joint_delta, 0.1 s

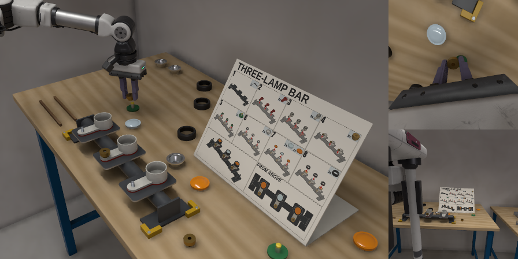R joints -66 98 98 108 84 80 106, 709 105 76, 0 -1 -100, -56 83 -1, 26. Torso joints 683. Base. Camera 168 -986 711, 50 68 -54, 80 -60 -1

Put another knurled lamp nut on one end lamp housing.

R500500500500500500500474 B486462500
